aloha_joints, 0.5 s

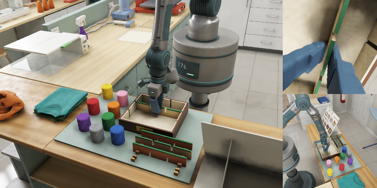R joints -10 48 119 0 14 -99, 480 82 41, 0 0 -100, -94 -34 0, 9. Torso joints 355. Base. Camera 1172 685 703, -59 -60 -53, -70 72 -4
[-0.181, 0.831, 2.071, 0.002, 0.237, -1.736, 0.10, 0.355, 0.000, 0.000, 0.000]

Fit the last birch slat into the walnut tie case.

[-0.178, 0.804, 2.083, -0.001, 0.252, -1.735, 0.13, 0.355, 0.000, 0.000, 0.000]
